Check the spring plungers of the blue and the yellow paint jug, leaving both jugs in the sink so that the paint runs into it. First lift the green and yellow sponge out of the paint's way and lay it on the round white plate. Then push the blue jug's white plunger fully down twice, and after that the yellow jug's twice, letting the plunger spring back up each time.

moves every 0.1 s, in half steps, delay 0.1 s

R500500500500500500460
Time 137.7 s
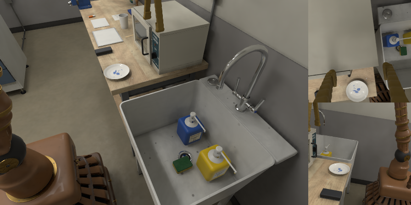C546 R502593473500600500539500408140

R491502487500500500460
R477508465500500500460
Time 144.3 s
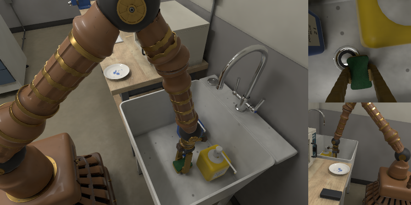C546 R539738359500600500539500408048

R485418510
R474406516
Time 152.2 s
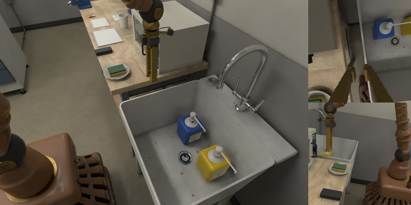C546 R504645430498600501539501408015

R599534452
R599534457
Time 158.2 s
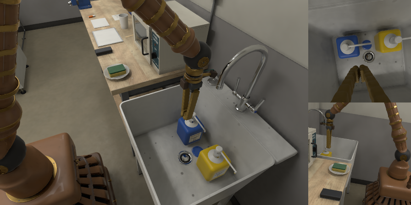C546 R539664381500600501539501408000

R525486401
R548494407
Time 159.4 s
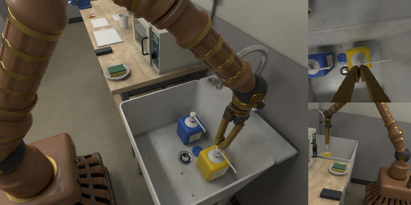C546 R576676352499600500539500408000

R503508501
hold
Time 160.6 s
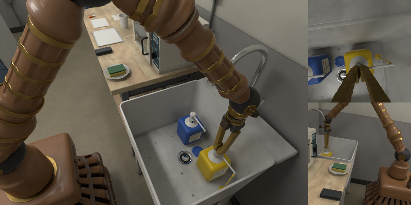C546 R577687353500600500539500408000

hold
hold
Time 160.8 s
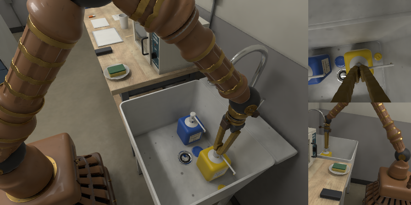C546 R577687353500600500539500408000

hold
R499498503
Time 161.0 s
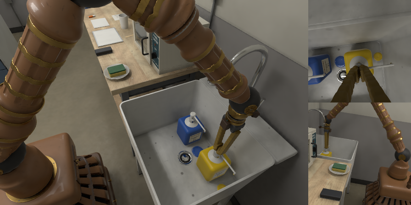C546 R577687353500600500539500408000

R500484504
R500474504
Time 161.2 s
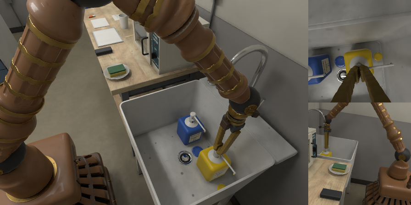C546 R577686353500600500539500408000

R499474503
R500482500
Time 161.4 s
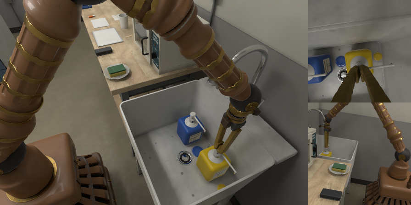C546 R577683354500600500539500408000

hold
R500510500
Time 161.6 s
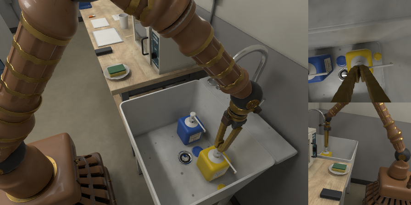C546 R577681354500600500539500408000

R501524502
R500530500
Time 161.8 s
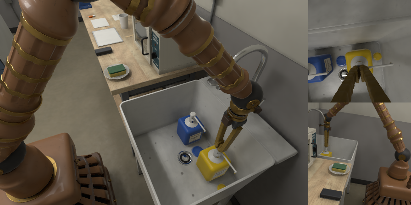C546 R577683354500600500539500408000

R500528500
R498522501
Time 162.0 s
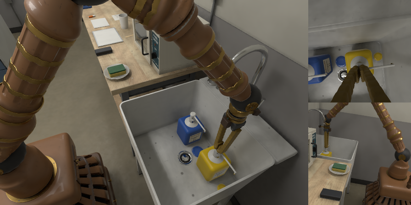C546 R577686354500600500539500408000

R498518501
R498516501
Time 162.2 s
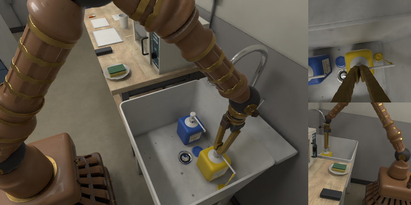C546 R577687354500600500539500408000

hold
hold
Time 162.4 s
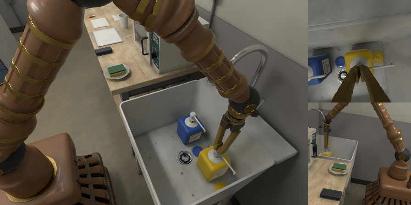C546 R577687354500600500539500408000

hold
R498480501500500500540
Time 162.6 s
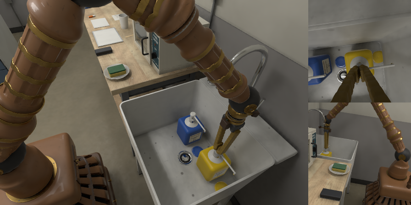C546 R577687354500600500539500408000

R498444501500500500540
R489412497500500500540
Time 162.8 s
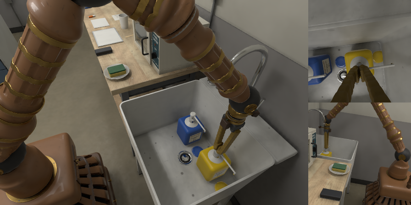C546 R577683354500600500539500408000

R477398490500500500540
R454400481500500500540
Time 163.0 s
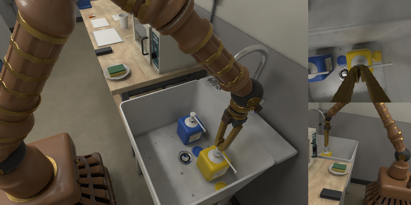C546 R575674353501600500539500408006

R431416473501500502540
R423428466501500502540
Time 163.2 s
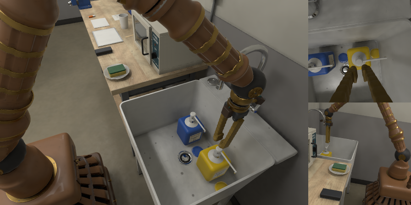C546 R570664351501600500539500408023

R422434464499500503540
R430440467499500503540
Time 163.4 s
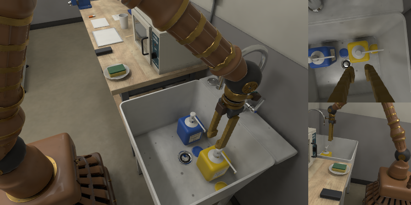C546 R561656347501600501539500408041

R443448473499500503540
R456460480499500503540
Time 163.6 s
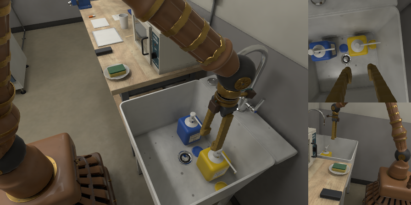C546 R554650344501600501539500408059

R466470486499500503540
R480484492499500503540
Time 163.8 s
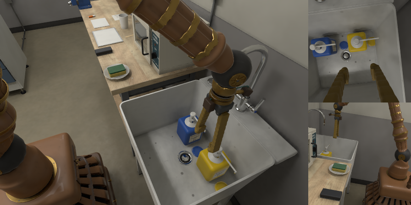C546 R550646342501600500539500408077

R494494497498500501540
R500500500498500501540
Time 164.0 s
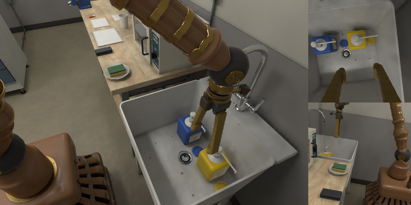C546 R548645341500600500539500408095

R501498502500500500540
R500500500501500502532
